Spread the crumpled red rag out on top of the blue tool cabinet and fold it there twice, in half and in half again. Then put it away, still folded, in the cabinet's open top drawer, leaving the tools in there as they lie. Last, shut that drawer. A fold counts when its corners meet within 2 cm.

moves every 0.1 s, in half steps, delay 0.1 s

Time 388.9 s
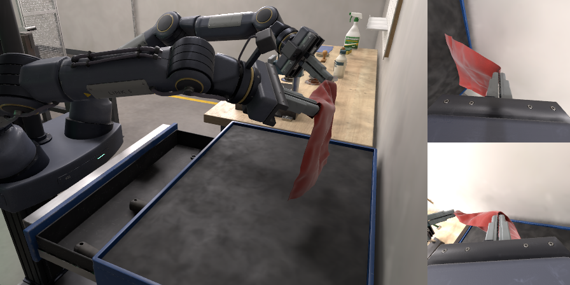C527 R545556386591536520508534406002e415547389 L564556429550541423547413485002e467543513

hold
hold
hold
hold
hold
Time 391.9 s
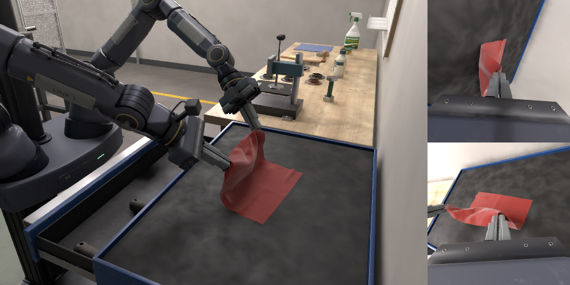C527 R507597404576564514491531405002e393523392 L528595445540564435565430471002e452523531

R465536515497508539500e525490548 L469538513527496526500
R464536514495508540500e527496542 L469538513527496526500
R463532516495508540500 L469534513525496527500
R462532517497508539500 L467534514524494525500
R462530517497508539500 L465534515524494525500
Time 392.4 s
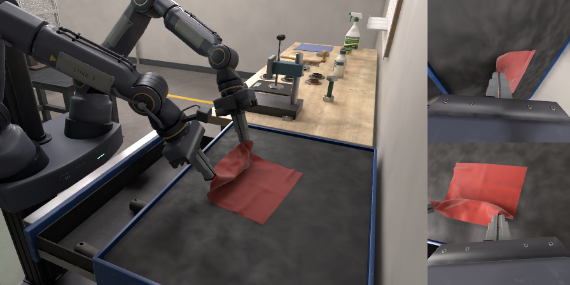C527 R498606407550587507475522406002e399520404 L521605449524585453581456461002e450521520

R460530518497508539500 L463532516525496527500
R458528519495506540500 L463530516525496527500
R458526519497506539500 L463528516524496525500
R458524519497508539500 L462526517524496525500
R465518515497506532500 L467520514521496520500
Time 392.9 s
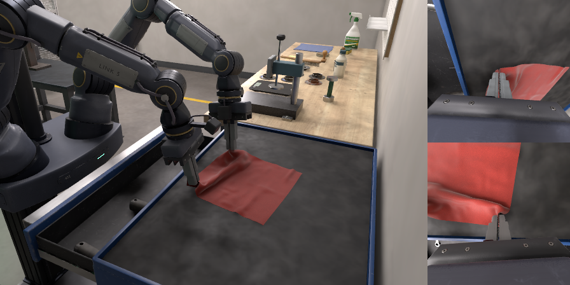C527 R488614412517598502463508407002e406523412 L512613453504596473589485458002e452524511

R472512511498504524500 L474514510515498514500
R483504507 L485506506508500509500
hold
R498498501500500500500 L498498501500500500500
hold
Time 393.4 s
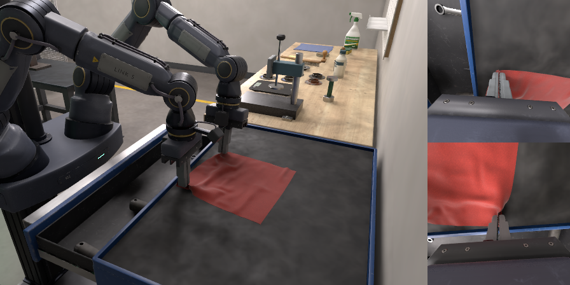C527 R482617414500600500459500409002e411525415 L507617455492598484591500459002e453527507

hold
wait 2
L499500498
R499500498
hold
hold
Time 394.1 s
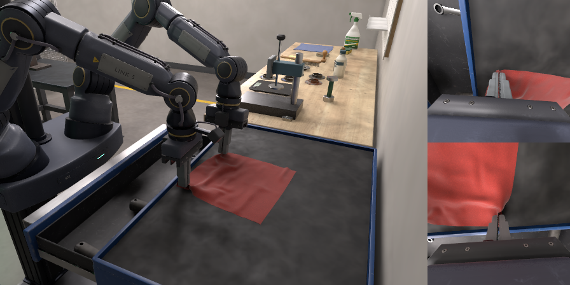C527 R483617414500600500459500409002e411526415 L507617455493598484591500459002e453527507

hold
R498504501 L498504501
R498510501500500500506 L498508501500500500506
R496508498 L495506503
R494504494500500500513 L490502503500500500513
R495502491 L489502504
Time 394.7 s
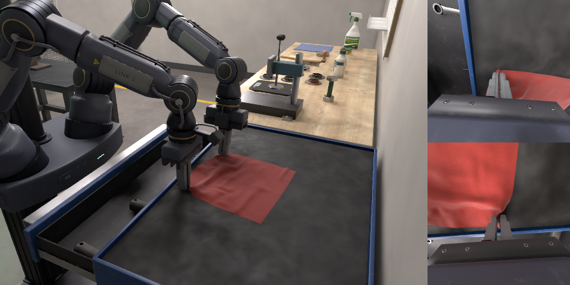C527 R483618414500600500459500409013e411526415 L507618455493598484591500459002e453527507

R493502492500500500507 L489502504500500500520
R492502491 L490502506
R492502491500500500508 L489502504500500500508
R494502490 L487502505
R493502492 L489502504
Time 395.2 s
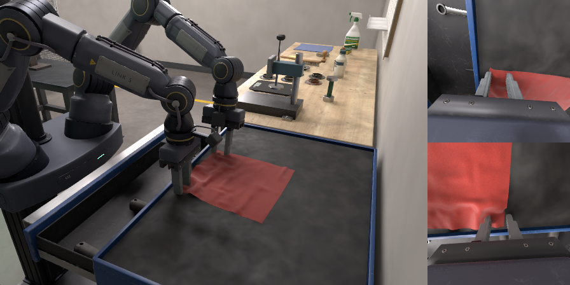C527 R482618412500600500460500409030e411526414 L505618456493598484591499459030e452525508

R494502494
R495500496 L494502501
R496496498 L494498501
R497492499 L497492502
R498484501 L498484501e494498494
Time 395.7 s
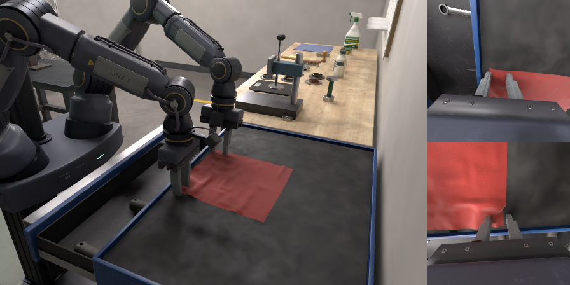C527 R481618411500600500460500409030e410526413 L504618456493598484591500459030e451525508

R498478501 L500478500
R499476498 L500476500
R502476496 L503476501
R505476497499490498500 L504476500
R505478497501480497500 L504478500
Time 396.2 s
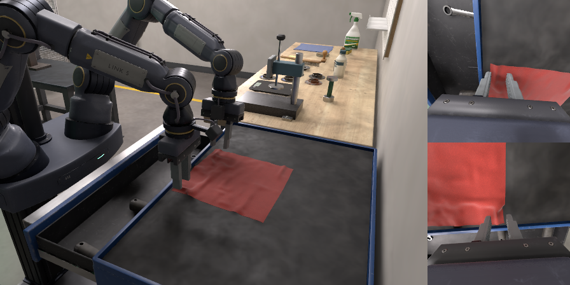C527 R482613410500600500460500408030e409525413 L504612456493598484591500459030e450523508

R504478495501470497500 L505478501
R505478493502464496500 L509480499
R508480493501462495500 L510482501
R509482492501462495500 L512482500
R511482491501462495500 L513482502
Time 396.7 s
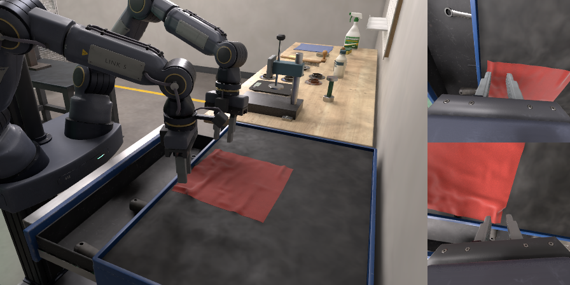C527 R484608409503600502488502401030e407524410 L507607456493598484591500459030e450523508

R512482489502460496500 L516484500
R512486489502462496500 L516486500
R513488490501462495500 L516486500
R515488489501462495500 L516488500
R514490488501462495500 L516490500
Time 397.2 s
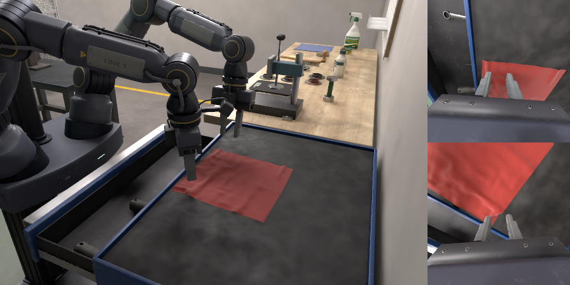C527 R488604406506600505523504403030e407526406 L512604456493598484591500459030e452525508

R515492487501462495500 L519492501
R514492488501462495500 L519492501
R515492489501462495500 L519492501
R515492489501462497500 L519494501
R515494487501462497500 L521494500
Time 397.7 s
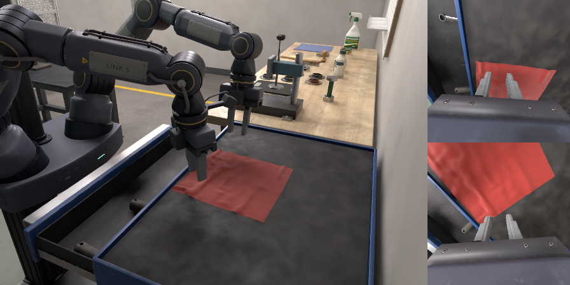C527 R492602403508599509555503416030e409530403 L517602456493598484591500459030e454529506

R517496486501462495500 L521496500
R515496487501462495500 L519496501
R515496487501460495500 L519496501
R515498487501462495500 L521496500
R516498488501464495500 L521498500
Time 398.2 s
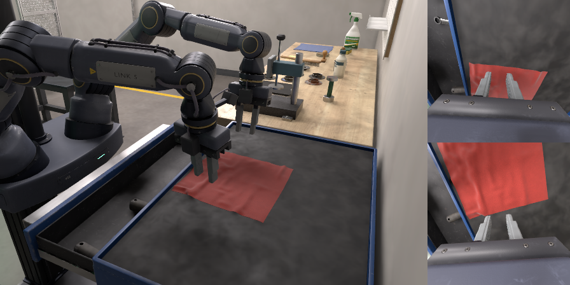C527 R497601399508599513581502441030e414536400 L523601456493598484591500459030e458533504

R513496490502470496500 L516498500
R509498492501476497500 L512498500
R504498495501486497500 L505498501
hold
hold
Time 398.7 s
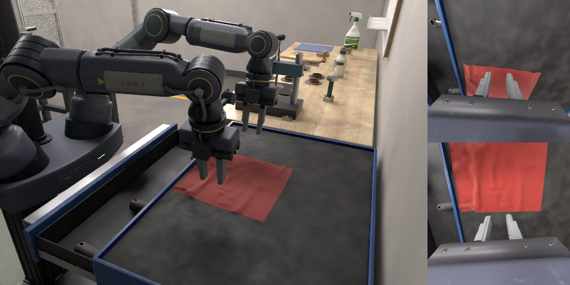C527 R500601397507598516591500459030e418542399 L526601456493598484591500459030e461538503

hold
hold
R502518508491502505500 L495516484508502498500
R508540514483504507500 L494536466515504494500
R512552516482504508500 L494548457520504491500
R510550513482504508500 L494548462517504490500
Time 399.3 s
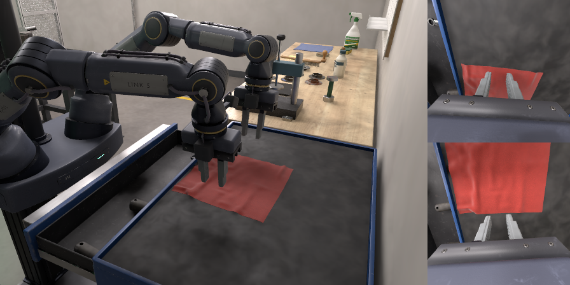C527 R501605398505599511591500458030e420544402 L526605453494599489590500457030e461540498

R506552510485504506500 L493552467514504492500
R503550510490502503500 L495552475509502495500
R500538504 L495540484
R499524503498500501500 L496526493502500499500
R497508499 L498512501
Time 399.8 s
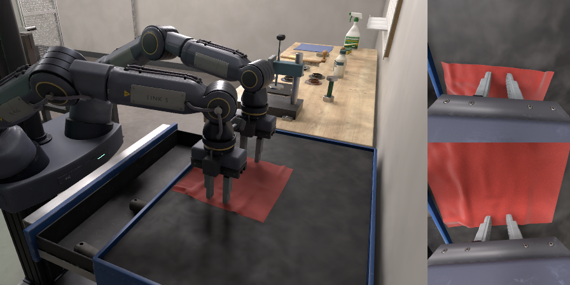C527 R503618400500600500590500456030e425549406 L525617445500600500589500455030e461547489

R498506501500500500497 L498506501500500500497
R498506501500500500496
R498506501500500500490 L498506501500500500490
hold
hold
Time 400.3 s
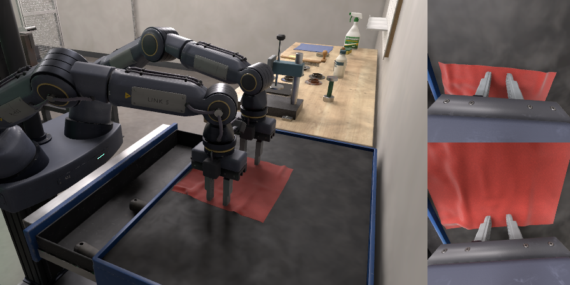C527 R503618400500600500590500455030e425549407 L525618445500600500590500455028e461548488

hold
R497506499500500500490 L497506502500500500490
R497506499500500500490 L497506502500500500490
hold
hold
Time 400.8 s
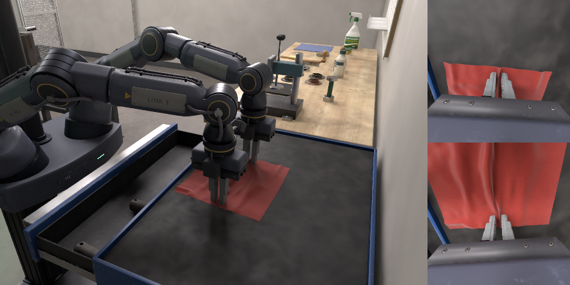C527 R503618400500600500589500455011e425549407 L525618445501600500590499455011e461548488

R496506500500500500495 L497508502501500502495
R496506500500500500495 L497506502501500502495
R497504499499500503495
hold
hold
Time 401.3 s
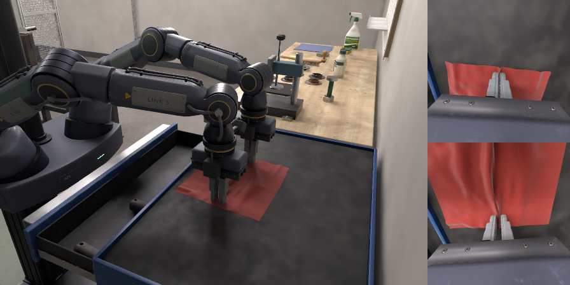C527 R503618400500600500589500455005e425549407 L525618445500600500590500456003e461548488

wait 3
R497504502500500500510
R495504503500500500517
hold
R494506501500500500529
R492506502
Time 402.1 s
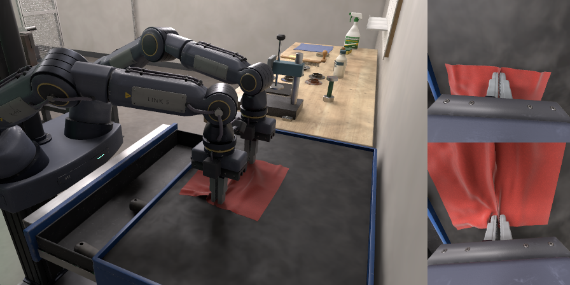C527 R503618400500600500589500455011e425549407 L525618445500600500590500455003e461548488

hold
hold
R497502502
R497490502
R497476502
R498476501
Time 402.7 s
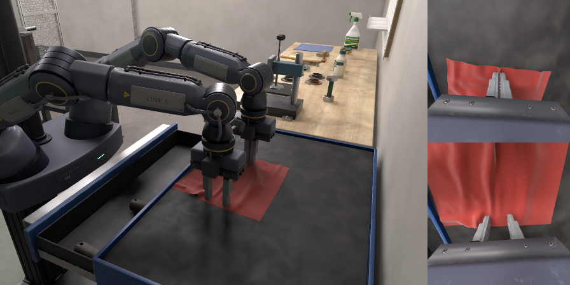C527 R502618401500600500589500455034e425548407 L525618445500600500590500455003e461548488

R498488501
hold
hold
R495504503500500500496
R493508504500500500494
R495510503
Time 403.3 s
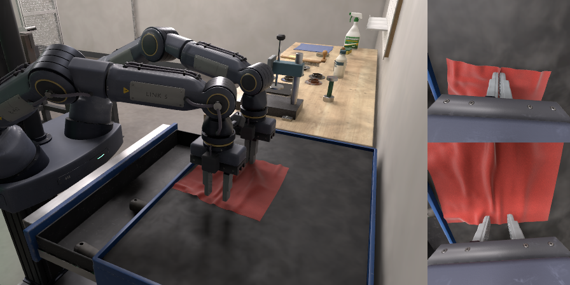C527 R502615401500600500589500455034e424547407 L525618445500600500590500455002e461548488

R495512503
R497512502
R497512502
hold
hold
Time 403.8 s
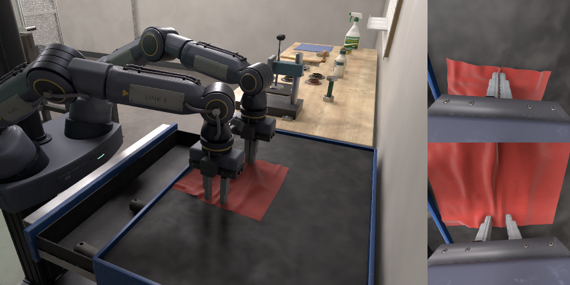C527 R502618401500600500589500455028e424547406 L525618445500600500590500455002e461548488

hold
R498504501500498500494
hold
hold
hold
hold
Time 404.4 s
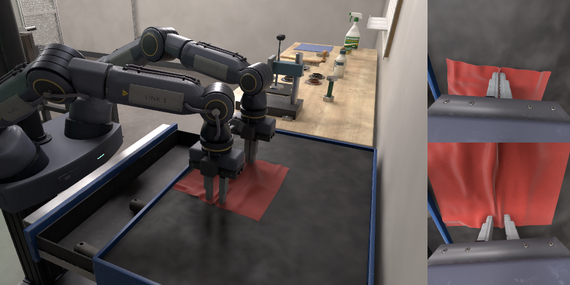C527 R502618401500600500590500456022e424547406 L525618445500600500590500456002e461548488

hold
R497506502500500500495
hold
hold
hold
R498506501501500502494
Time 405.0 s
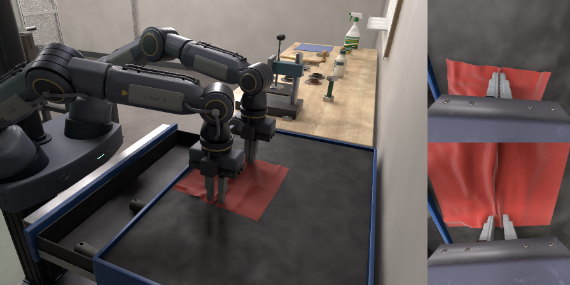C527 R502618401500600500590500456017e424547406 L525618445500600500590500455002e461548488

hold
hold
hold
R496506500500500500494
R496504500500500500494
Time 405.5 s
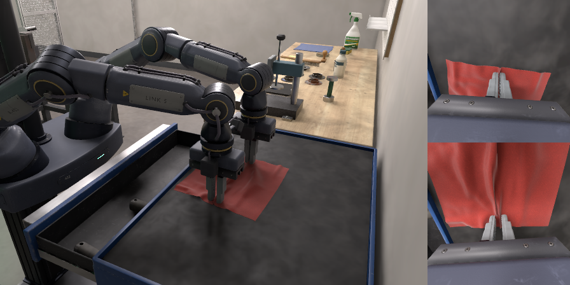C527 R502618401500600500590500456007e424548406 L525618445500600500590500456003e461548488

hold
hold
hold
R497504502498500501490
hold
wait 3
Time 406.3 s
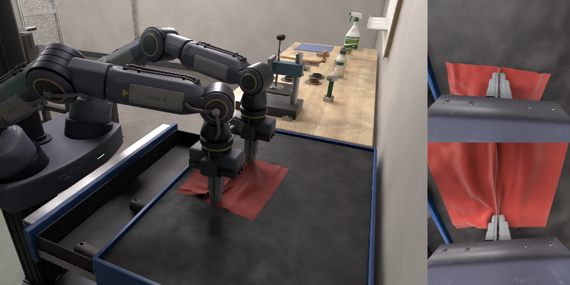C527 R502618401500600499590500456002e424547406 L525618445500600500590500455002e461548488

hold
R498490501 L498496501
R498476501 L499484503
R503454501 L499468503
R505438501 L499456503499500498500
R514436501499494494500 L504452502499494494500
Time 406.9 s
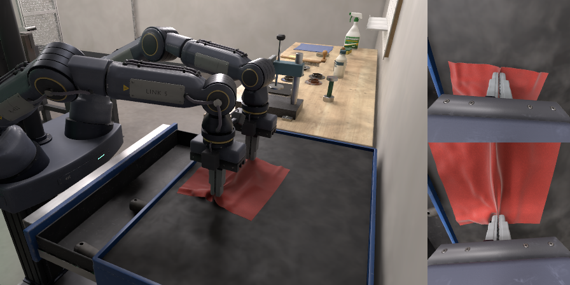C527 R503612401500600500590500456002e424546407 L526614445500600500590500456002e461548488

R524442498497486488500 L506452503497486490500
R535448496495482480500 L504454507497482488500
R542450497494480473500 L502454511496480486500
R546456499493480472500 L503454512496480486500
R550458499492480470500 L504454511496480486500
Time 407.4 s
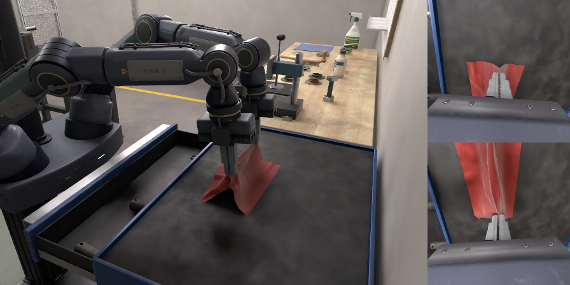C527 R511598400515599497594485468002e424545410 L527602446510600499594490468002e457540491

R554466501491480468500 L509456511496480486500
R558468501491480468500 L514458513495480484500
R559472503489480469500 L520460514497480483500
R560476505488480468500 L525466516498480485500
R560480507490480467500 L530470513496480486500
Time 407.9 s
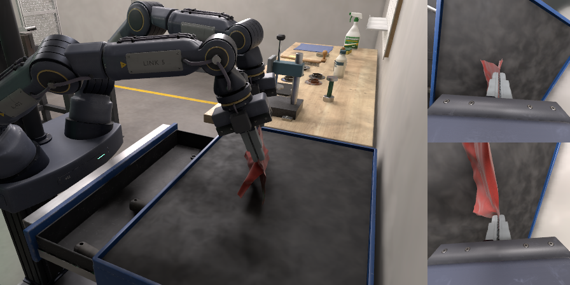C527 R526590401541591494590458487002e424544410 L531592449523597499596477486002e452532493

R559482506490482467500 L532474512496480486500
R554488506490484471500 L531480510497482488500
R544492505492486477500 L527486507498486489500
R524494502494492485500 L517492506499492494500
R507496500
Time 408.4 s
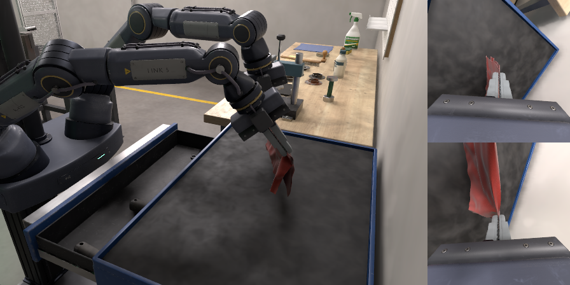C527 R540587402563578495578437504002e425546410 L540587451533594501594467501002e452533492

hold
hold
hold
hold
L497500502
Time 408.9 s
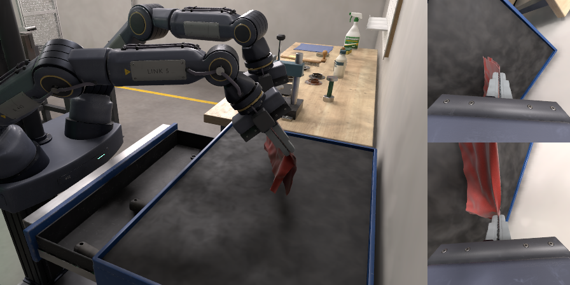C527 R541587402564577495577436505002e425546410 L540587452534594500594466501002e453534492

hold
hold
L497498502
hold
hold
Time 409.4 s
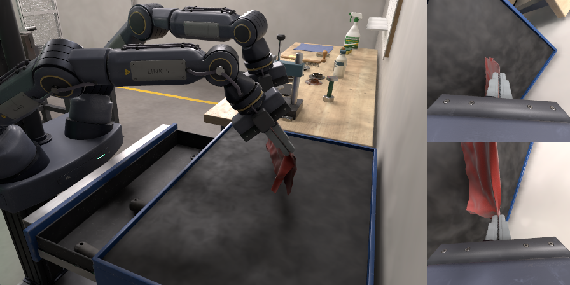C527 R541587402564577495577436505002e425546410 L540587452534594500594466501002e453533492

hold
hold
hold
hold
hold
hold
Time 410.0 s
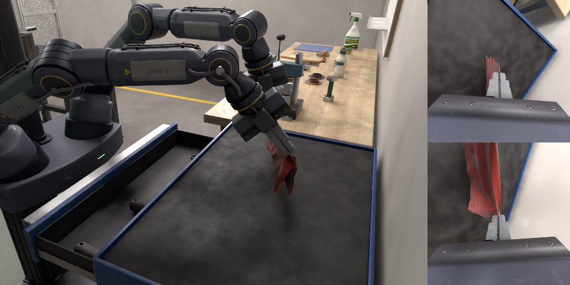C527 R541587402564577495577436505002e425546410 L540587452534594500594466501002e453533492

hold
hold
hold
hold
hold
hold
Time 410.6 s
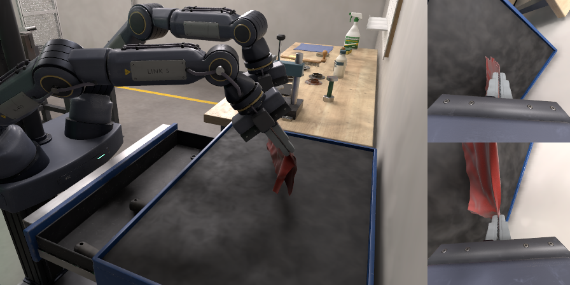C527 R541587402564577495577436505002e425546410 L540587452534594500594466501002e453533492

hold
R496502500 L495502503501500497500
R482518501502500499500 L482520501500500493500
R465538499502500496500 L465538499499500487500e455454498
R443548498503500494500 L443546501501500481500e435442498
R427550498503498494500 L429548501500500477500
R417548499502498496500 L419548500500500477500
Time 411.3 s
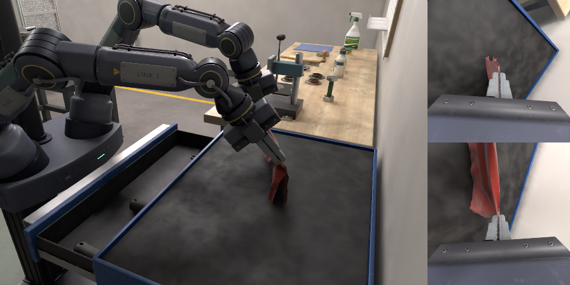C527 R535593402566575496576435504002e418538405 L534593452541591501591459501002e444525493

R417544499502498496500 L416546502500500477500
R419544500504500495500 L418544501500500477500
R419546500504500495500 L419546500500500477500
R418550498505498497500 L419550500500498477500
R424548500502498496500 L422550501501498478500
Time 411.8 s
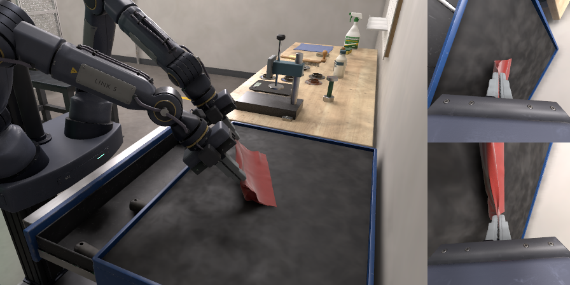C527 R514606402569572499572431502002e404527399 L514606451560580500580440501002e423516486

R438540501502500496500 L438542501502500483500
R457530502 L456530504502500487500
R479518503 L477516504500500493500
R492506502
hold
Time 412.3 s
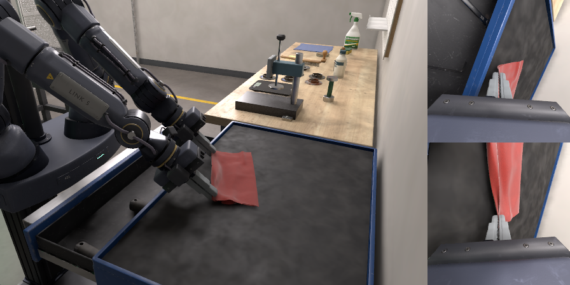C527 R501615401571571501571429501002e399523399 L500615451571571501571429501002e402522470

hold
hold
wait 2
R501496502
hold
hold
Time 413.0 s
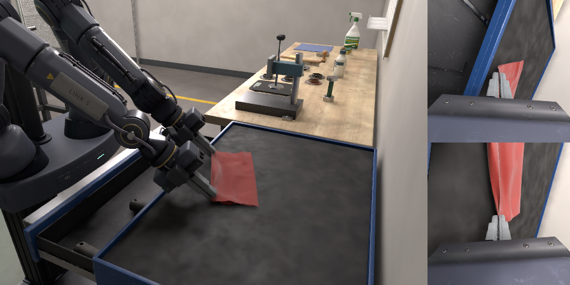C527 R501615401571571501571429501002e399523399 L500615451571571501571429501002e402522470

hold
R501496502500500500510 L502496503500500500507
R504494502500500500514 L504494502500500500514
R505492501 L506492503
R505492501 L505492501
hold
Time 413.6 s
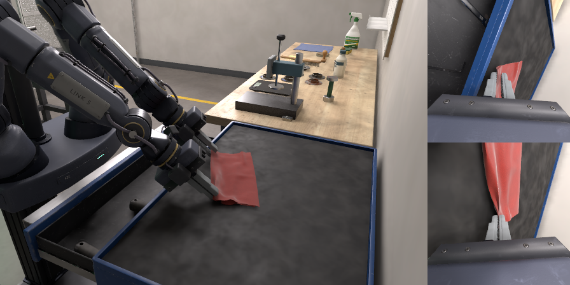C527 R502614401570571501571430501002e399523399 L501615451571571501571429501016e403522471

R495494503 L495496503
R469486502 L470486504
R448476502500500500513 L448476502498498501500
R457474502499500514500 L454474501499498514500
R487478501500500528495 L483480503500500528495
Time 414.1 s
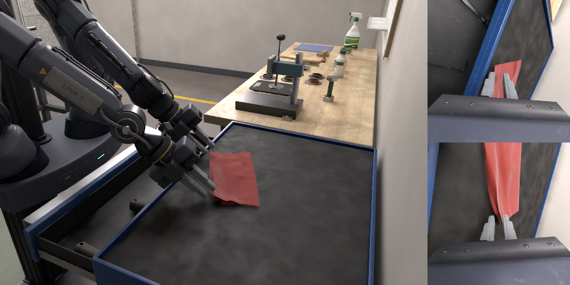C527 R497612401570571501571430501016e394520399 L496612451570571501571430501016e399519473

R509484499499500535500 L509484504499500535500
R512488500500498537493 L516488504500500537493
R512492500500498537500 L515492505500500537500
R513500499500500537500 L515498505499500538500
R514508501499500538500 L512508505498500536500
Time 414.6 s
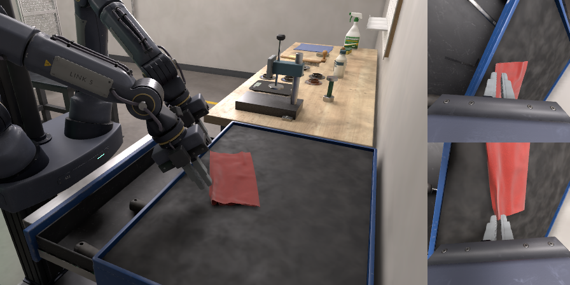C527 R497608401547588501588453501008e397524396 L496608451547588502588453501009e418512492

R512512500499500538500 L512512505498500536500
R509514499498500536500 L509514504499500535500
R506516499499500535503 L506516503500500537503
R504518500500500537503 L504518502499500538503
R500518500499500535503 L501518502498500536503
